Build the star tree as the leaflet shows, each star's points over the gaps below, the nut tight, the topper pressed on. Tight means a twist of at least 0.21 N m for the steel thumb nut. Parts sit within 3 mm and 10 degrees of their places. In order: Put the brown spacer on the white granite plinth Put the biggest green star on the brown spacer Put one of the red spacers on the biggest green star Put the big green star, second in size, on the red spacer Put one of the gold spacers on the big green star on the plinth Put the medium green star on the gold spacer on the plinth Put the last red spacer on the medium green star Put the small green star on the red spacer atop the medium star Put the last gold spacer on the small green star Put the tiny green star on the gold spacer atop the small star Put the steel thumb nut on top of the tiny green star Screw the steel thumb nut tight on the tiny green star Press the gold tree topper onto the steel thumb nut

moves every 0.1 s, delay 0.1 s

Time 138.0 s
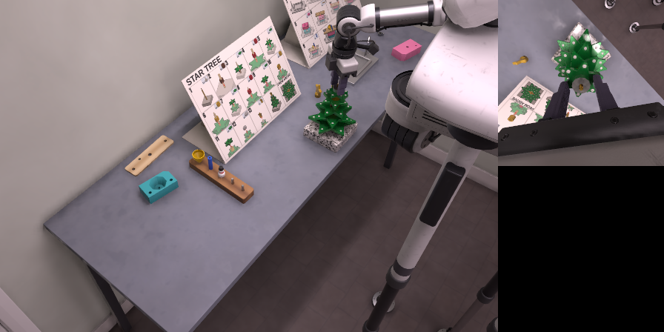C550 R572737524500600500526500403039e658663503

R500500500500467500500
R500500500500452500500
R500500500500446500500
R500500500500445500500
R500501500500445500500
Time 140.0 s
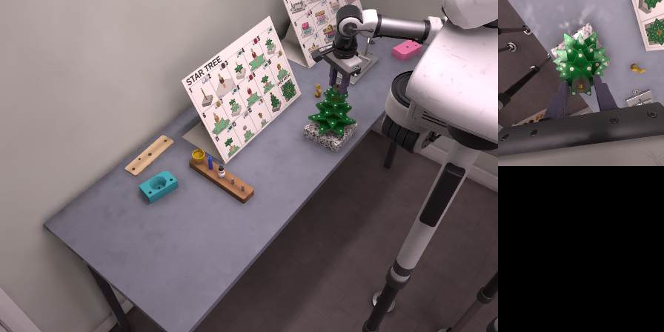C550 R571737524500600500439500579038e660691509

R500500500500446500500e500492499
R500500500500446500500
R500501500500445500500
R500500500500445500500
R500500500500445500500e500493499
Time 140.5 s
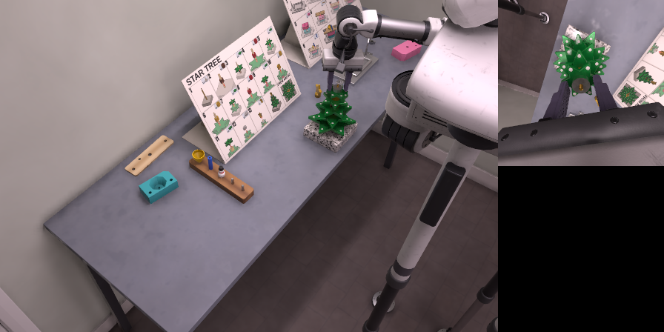C550 R571737524499600500400500493038e660691509

R499500500500448500500e500488499
R500500500500451499500
R500500500500461500482
R500500500500476500500
R500500500500489500500
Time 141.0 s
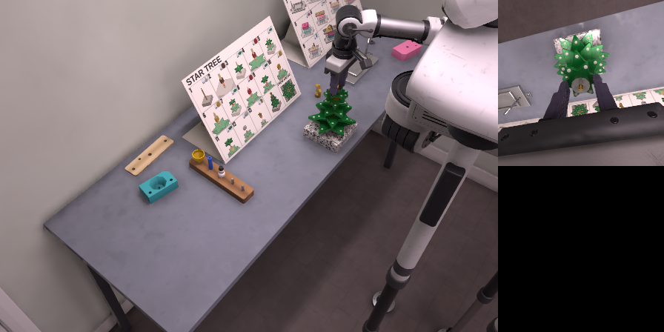C550 R571737524500600500442500419038e660691509

hold
R500500500
hold
hold
R500500500500500500492
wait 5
R500501500
hold
hold
R500501500500522500500
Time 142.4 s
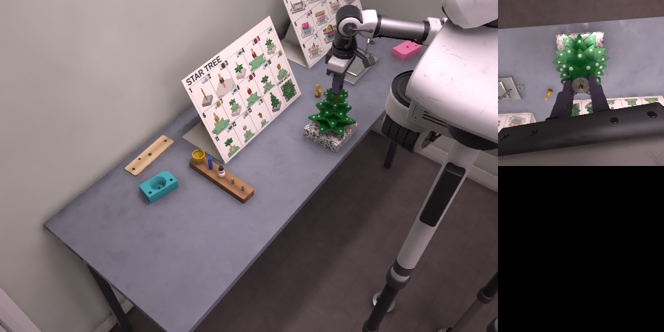C550 R571737524500600500450500414025e660691509

R500501500500544500500
R500501500500554500500
R500501500500554500500
R500501500500555500500
R500501500500555500500
